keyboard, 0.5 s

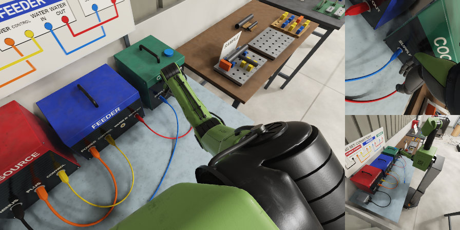R 28 671 538, 55 84 -1, -61 41 68, 31, tips 16 23 124, 23 70 126, 6 69 125, -10 40 66. Base. Head -33 58. Camera 800, 0 85 53, 100 0 0

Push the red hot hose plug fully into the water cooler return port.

> d13 r1 w10 i3 e19 j6
